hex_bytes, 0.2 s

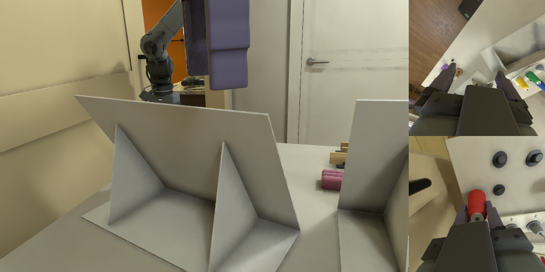R -144 283 951, 0 100 0, 93 0 -36, 42. L 5 25 275, 0 100 0, -21 0 98, 94. Base. Camera 355, -2 31 95, 100 6 0

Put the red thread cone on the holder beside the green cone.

8007FF7FC800800800A83800800800800800800000800800800
